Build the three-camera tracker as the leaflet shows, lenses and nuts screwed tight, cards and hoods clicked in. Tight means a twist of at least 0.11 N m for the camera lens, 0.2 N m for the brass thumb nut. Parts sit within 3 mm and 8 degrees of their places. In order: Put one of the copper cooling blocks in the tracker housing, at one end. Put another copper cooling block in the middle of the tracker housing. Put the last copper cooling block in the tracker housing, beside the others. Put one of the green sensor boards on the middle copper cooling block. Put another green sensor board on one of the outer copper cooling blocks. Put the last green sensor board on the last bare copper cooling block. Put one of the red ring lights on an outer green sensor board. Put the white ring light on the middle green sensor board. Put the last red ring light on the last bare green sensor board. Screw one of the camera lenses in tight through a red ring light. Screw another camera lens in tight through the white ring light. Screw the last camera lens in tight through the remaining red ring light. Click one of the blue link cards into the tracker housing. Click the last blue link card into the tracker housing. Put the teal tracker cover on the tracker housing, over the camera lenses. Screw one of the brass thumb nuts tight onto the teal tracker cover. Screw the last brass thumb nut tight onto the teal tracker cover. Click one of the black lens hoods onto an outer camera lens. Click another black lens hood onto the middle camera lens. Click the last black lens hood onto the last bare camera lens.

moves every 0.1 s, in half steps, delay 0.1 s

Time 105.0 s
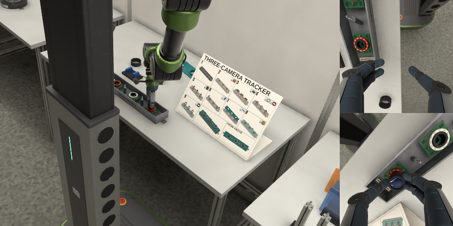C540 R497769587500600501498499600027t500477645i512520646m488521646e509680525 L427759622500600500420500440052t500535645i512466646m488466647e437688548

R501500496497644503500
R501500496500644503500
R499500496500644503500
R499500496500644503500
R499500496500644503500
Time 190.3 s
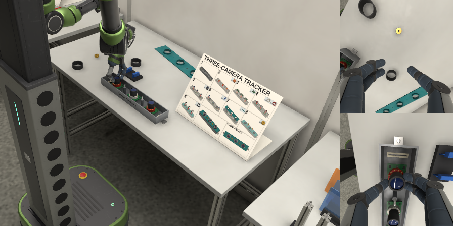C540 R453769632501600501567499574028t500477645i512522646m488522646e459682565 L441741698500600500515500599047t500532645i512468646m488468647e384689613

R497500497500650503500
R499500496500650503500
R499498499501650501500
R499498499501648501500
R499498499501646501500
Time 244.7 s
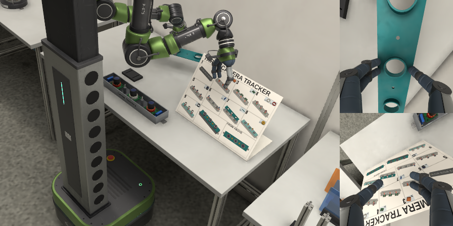C540 R567716563500600500463500593057t500462645i512537647m488536646e480688562 L526754687500600500536500593059t500534645i512459647m488459647e437686649

L458478440500438500500
L458484440500438503500
L460486441500438503500
L460490441499438501500
L460492441499438501500
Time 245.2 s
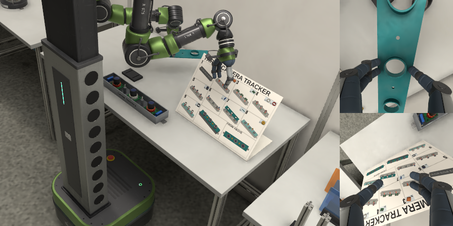C540 R567716563500600500463500593057t500462645i512537647m488536646e480688562 L518750674500600500492500600059t500534645i512459647m488459647e434687646

L460494441499440501500
L460496444500440500500
L463498447500442492500
L464498451498446482500
L464498454497450472500
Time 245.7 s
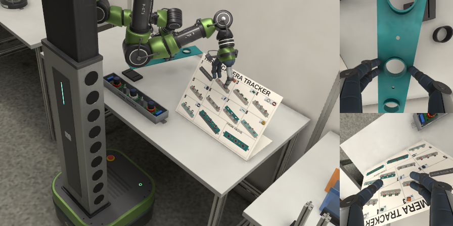C540 R567716563500600500463500593057t500462645i512537647m488536646e480688562 L510750663503600501451501587059t500534645i512459647m488459647e432687644

L463498455497454466500
L463498455494452466500
L463498455491452466500
L463498452486450469500
L461498451481450473500
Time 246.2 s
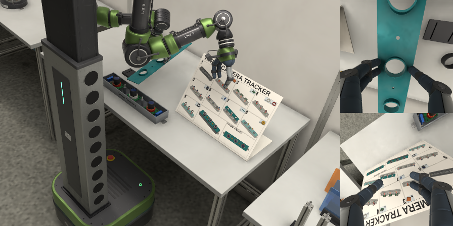C540 R566716563500600500463500593057t500462645i512537647m488536646e480688562 L504750653526596502426519564059t500534645i512459647m488459647e418689643

L461498448477448478500
L461498448474448483500
L460498447472448489500
L460498444470448493500
L460498444467448499500
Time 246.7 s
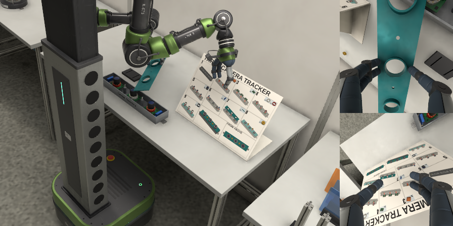C540 R567716563500600500463500593057t500462645i512537647m488536646e480688562 L498750644538592500413536532059t500535645i512459647m488459647e405689644

L460500444468448505500
L458500442469448509500
L460502441470448513500
L458502440473450519500
L460504438478450526500
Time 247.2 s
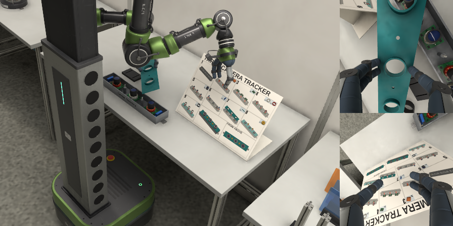C540 R567716563500600500463500593057t500462645i512537647m488536646e480688562 L489750630536593494408535485059t500535645i512459647m488459647e399688644

L461506440483452531500
L464508439489452534500
L466512441496454538500
L466516441500456540500
L466528444505456535500
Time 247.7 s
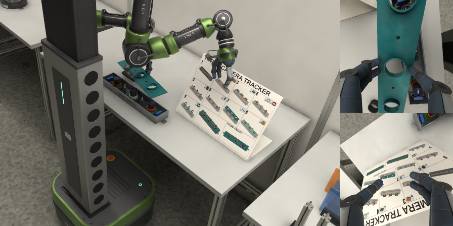C540 R567716563500600500463500593057t500462645i512537647m488536646e480688562 L481753618516599496414512450059t500534645i512459647m488459647e402688645

L466538447506458528500
L473548459504466518500
L481548473503478508500
L490536487
L494518494500496500500
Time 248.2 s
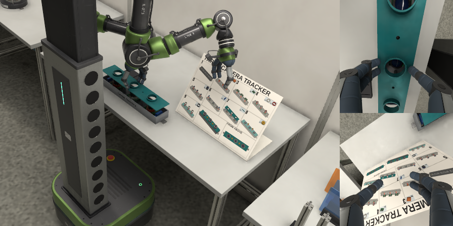C540 R567716563500600500463500593057t500462645i512537647m488536646e480688562 L475761609500600501428501431059t500534645i512459647m488459647e406689645

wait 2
L499498501
hold
L499502501
L499508499499500499500
L499514499
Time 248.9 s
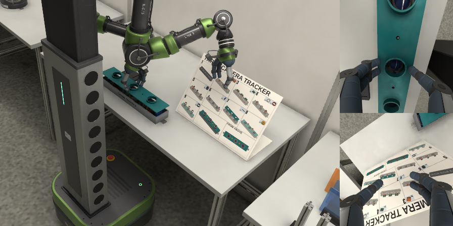C540 R567716563500600500463500593057t500462645i512537647m488536646e480688562 L475763609500600501429501430059t500534645i512459647m488459647e407689645

L499514499
L497514500
L497516500
L499518499
L499520499
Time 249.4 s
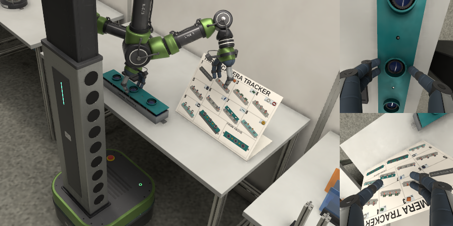C540 R567716563500600500463500593057t500462645i512537647m488536646e480688562 L475767609501600500429501430059t500534645i512459647m488459647e407689645

L499516499
hold
hold
L497500500
hold
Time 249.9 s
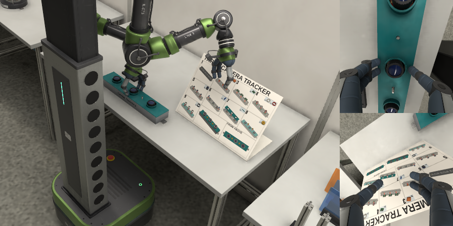C540 R567716563500600500463500593057t500462645i512537647m488536646e480688562 L475770609501600500429501430059t500534645i512459647m488459647e408689645

hold
L497502500t500468488i500529494m500529494
Lt500483496i500517498m500517498
Lt500502500i500504500m500504500
L497498500t500510501i500499500m500499500
L497488500t500511501i500498500m500498500
L497476500t500511500
L499462499t500504500
L499454499t500500499
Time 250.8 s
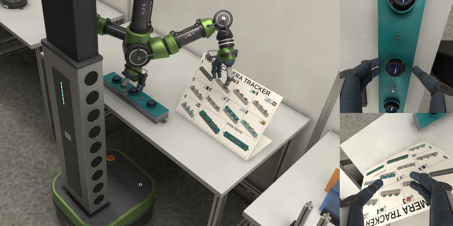C540 R567716563500600500463500593057t500462645i512537647m488536646e480688562 L475768609501600500429501430070t500545646i512458647m488458647e407689645

L497462500t500498500
hold
hold
hold
hold
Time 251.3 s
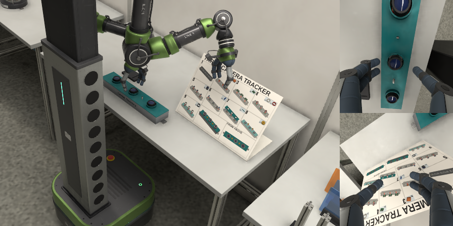C540 R567716563500600500463500593057t500462645i512537647m488536646e480688562 L475762609501600500429501430070t500544646i512457647m488457647e406689645

R513470521500490500500t500504501i500496500m500496501 L499490538500482500500t500496500i500504500m500504500
R532444548500480500500t500505501i500495500m500495501 L501484579500462500500t500488500i500512500m500512500
R556436586500468500500i500495500m500495500 L500482623500438500500t500488500m500512500
R576448614500460500500t500501500i500499500m500499500 L498486650500422500500t500498500i500502500m500502500
R587464634500452500500t500507499i500495499m500494499 L497492663501406499500t500491498i500507499m500507499
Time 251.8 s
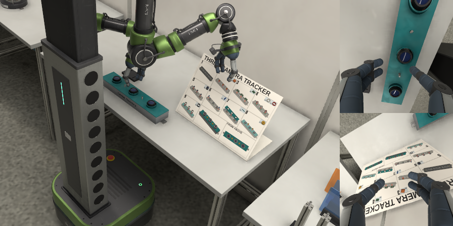C540 R571710569500600500455500589049t500467646i512533647m488532647e487689563 L475760619501600500442500419053t500535646i512466647m488466647e401688645

R595478641500448500500t500502500i500497500m500498500 L496496667503396500500t500497499i500503499m500502499
R596488645501444499500t500507498i500494499m500494499 L497498665503390500500t500489498i500509499m500509499
R597498643503440500500t500499500i500499500m500501500 L496498664503386500500t500500501i500501500m500501500
R595516641503436500500m500501500 L497498660503384500500t500494500i500505500m500505500
R590536636501436499500 L496498658503384500500t500504501i500498500m500498500
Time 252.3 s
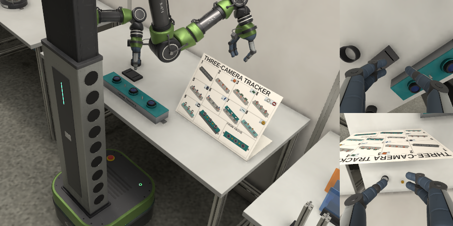C540 R591706598499600499425500567038t500472645i512528646m488527646e509687574 L475759653500600500510500401038t500527644i512472646m488472646e396687635

R583568627501434499500i500501500 L496500656503384500500m500498501
R575596613503434497500 L496500656503384500500
R563624593504436499500 L497500657503384500500
R549642573504438499500 L497498660503384500500
R536656555503440497500 L497498665503386500500
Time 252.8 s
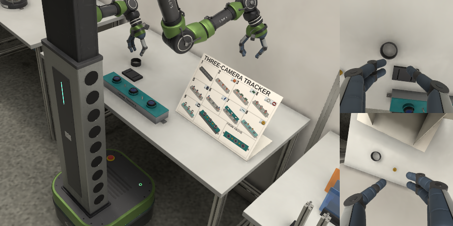C540 R608720623499600499403499526042t500470645i512529646m488529646e520683583 L475759685500600500580500440043t500530645i512470646m488470647e404688632

R526666539503444497500 L497498668501388499500
R516670527503448497500 L499498670501394499500
R510666515504454499500 L500498668501404499500
R503646506504464499500 L500496651503420500500
R500614500503474497500 L500496626503440500500
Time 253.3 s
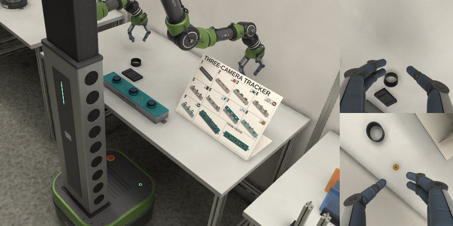C540 R614750632499600498401499490042t500470645i512529646m488529646e525680586 L475759716500600499600500506043t500531645i512470646m488470647e414689644

R497572497503484497500 L499496581503462500500
hold
R497512494
hold
hold
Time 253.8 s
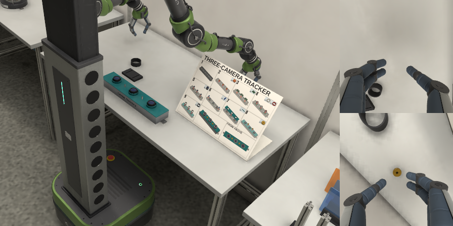C540 R614768633500600500403500474042t500470645i512529646m488529646e529678587 L475759736500600499592500539043t500531645i512470646m488470647e419688653

hold
hold
R500520500t500504500i500496500m500496500
R499540499t500505500m500495500
R499554496i500496500
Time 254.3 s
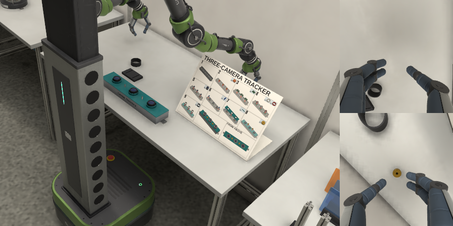C540 R614769633500600500403500474041t500470645i512529646m488529646e530678587 L475759736500600500592500540043t500531645i512470646m488470647e419688653

R499554496t500505500i500496500m500495500
R500544497500500500500t500505500i500496500m500495500
R499532499t500505500i500496500m500495500
R496518499t500505500i500496500m500495500
Rt500505500i500496500m500495500
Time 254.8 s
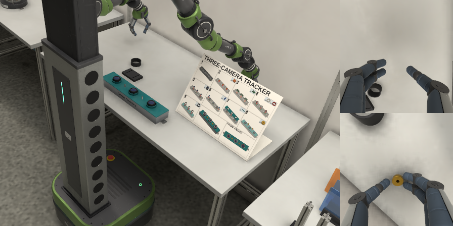C540 R615780633500600500403500475026t500478645i512522646m488521646e539671593 L475759736500600500592500540043t500531645i512470646m488470647e419688653

Rt500504500i500496500m500495500
Rt500504500i500496500m500495500
Rt500499500i500499500m500499500
Rt500504498i500498499m500498499
Rt500508497i500495498m500495498
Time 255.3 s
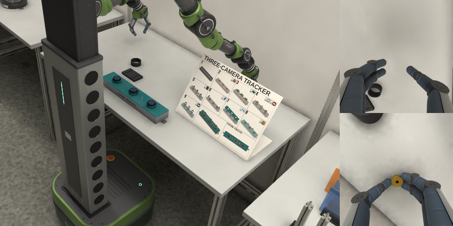C540 R615780633500600500403500474020t500481646i512519647m488517647e540670594 L475759736500600500592500540043t500531645i512470646m488470647e419688653

Rt500512496i500493498m500493498
Ri500493498m500492498
Rt500509497
hold
R497498497
R497492497
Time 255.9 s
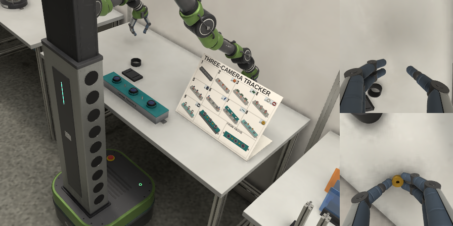C540 R615780633500600500403500474017t500483645i512518646m488517646e540670594 L475759736500600500592500540043t500531645i512470646m488470647e419688653

R497480497
R493458499
R486432500500498500500
R460410506500494500500
R428398513500490500500
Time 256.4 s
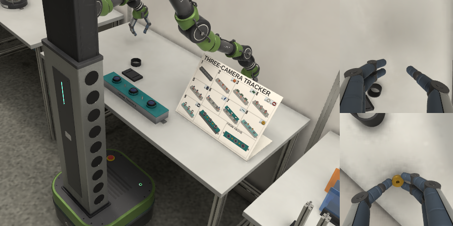C540 R614775633500600500403500475017t500483645i512518646m488516647e533675590 L475759736500600500592500540043t500531645i512470646m488470647e419688653

R393404521500484500500
R366420528500478500500
R349444531501474501500
R339464532500472503500
R333480533500468503500
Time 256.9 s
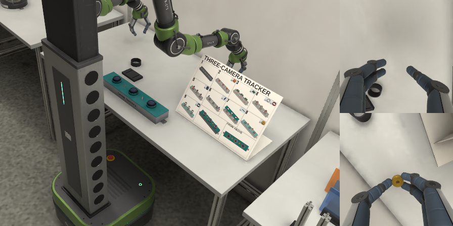C540 R597759637501600500406501465017t500483645i512518646m488516647e510686579 L475759736500600500592500540043t500531645i512470646m488470647e419688653

R332490534499466501500
R331498533500462500500
R332500534501460501500
R332504534500458503500
R332506534500456503500
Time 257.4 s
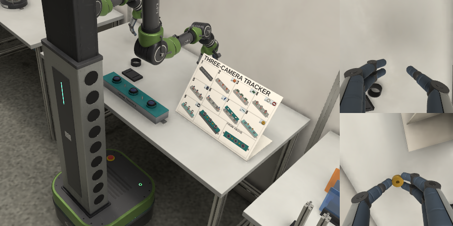C540 R563755644501600500417500444017t500483645i512518646m488516647e493689566 L475759736500600500592500540043t500531645i512470646m488470647e419688653

R342512532500458503500
R364520527501466501500
R400522519501476501500
R439516510
hold
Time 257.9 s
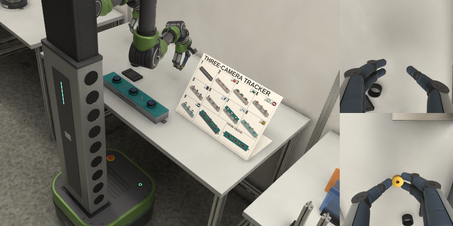C540 R530758651501600499436500423017t500483645i512518646m488516647e489689557 L475759736500600500592500540043t500531645i512470646m488470647e419688653

hold
hold
hold
L499498499
R499500499 B495500500
B485500500
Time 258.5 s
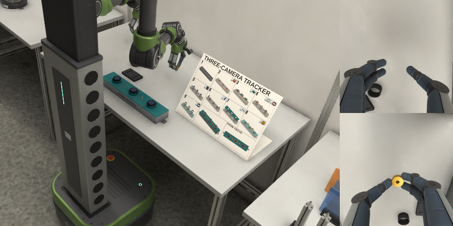C540 R527759652500600500438500421017t500483645i512518646m488516647e489689557 L475759736500600500592500540043t500531645i512470646m488470647e419688653

B473500500
B462499500
B453499500
B445499500
Rt500508498i500492498m500492497 B439499500
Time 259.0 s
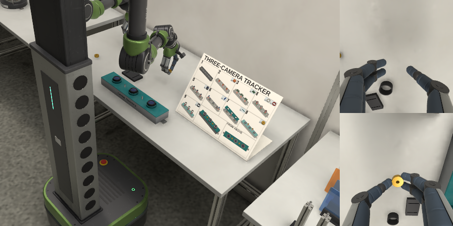C540 R515759640500600500438500421017t500483645i512518646m488516647e477689544 L463759724500600500592500540043t500531645i512470646m488470647e407688641

B436499501
B436499501
B437499500
B440499500
B445499500
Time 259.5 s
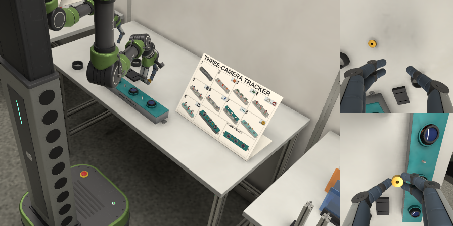C540 R491759615500600500438500421017t500483645i512518646m488516646e453689521 L439759700500600500592500540043t500531645i512470646m488470647e383688617

B452500500
B461500500
B471500500
B482499500
hold
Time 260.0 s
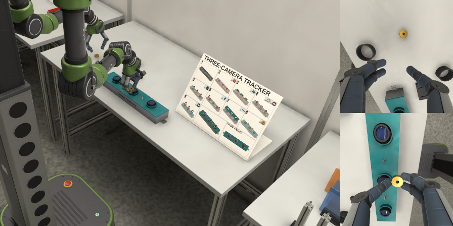C540 R474758598500600500438500421017t500483645i512518646m488516646e436689503 L422758683501600500592499540043t500531645i512470646m488470647e366688600

hold
hold
hold
hold
hold
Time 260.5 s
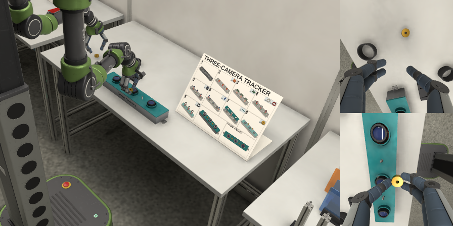C540 R473759597500600500438500421017t500483645i512518646m488516646e435689502 L421759681500600500592500540043t500531645i512470646m488470647e365688599

R525492500500506500500
R558492507499512501500
R576502511499516501500
R576518511499516501500
R554530505500512500500
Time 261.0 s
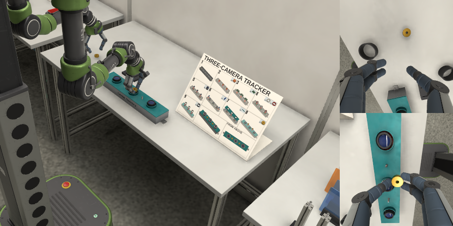C540 R479758598499600499434499424017t500483645i512518646m488516646e436689506 L421759681500600500592500540043t500531645i512470646m488470647e365688599

R528534500
R508524497
hold
hold
hold
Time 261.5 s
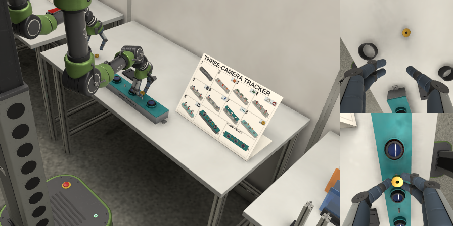C540 R486764599499600499431499428017t500483645i512518646m488516646e438689510 L421759681500600500592500540043t500531645i512470646m488470647e365688598

hold
hold
R501500499
R503500500
R503506500
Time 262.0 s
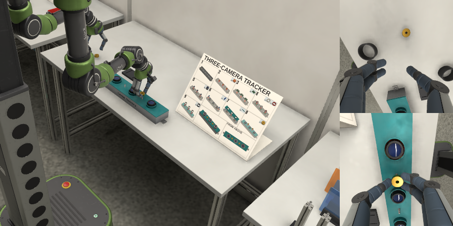C540 R486764599499600499431499428017t500483645i512518646m488516646e438689510 L421759681500600500592500540043t500531645i512470646m488470647e365688598

R503510500
R500514500
R500514500
R499514499
R499512499
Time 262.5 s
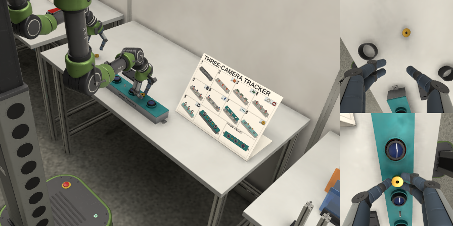C540 R487766599499600499431499428017t500483645i512518646m488516646e438689511 L421759681500600500592500540043t500531645i512470646m488470647e365688598

R499512499
hold
R500506500
R501502499
hold
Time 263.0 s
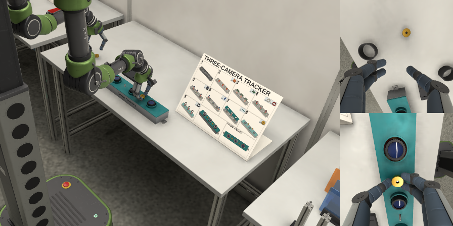C540 R487769599499600499431499428017t500483645i512518646m488516646e439689512 L421759681500600500592500540043t500531645i512470646m488470647e365688598

hold
R501502499500532500500t500510496i500490496m500491497
R500502497501566499500t500515493i500487494m500488495
R500502497501604499500i500486494m500487495
R501502496500630497500
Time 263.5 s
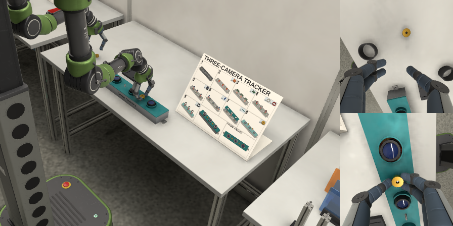C540 R487769599499600499417499444016t500484645i512517646m488515646e439689513 L421759681500600500592500540043t500531645i512470646m488470647e365688599

R503500497500644497500
R503500494500652497500m500489496
R503500494500654497500
R503500494497654497500
R501500496496654499500
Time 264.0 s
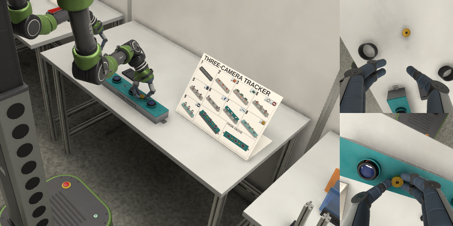C540 R487769598499600501405498531015t500483644i512517645m488515645e443688525 L421759681500600500592500540043t500531645i512470646m488470647e365688598

R500500494497654500500
R500500494497654500500
R499500496497652500500
R497500494497652503500
R497498494500652503500
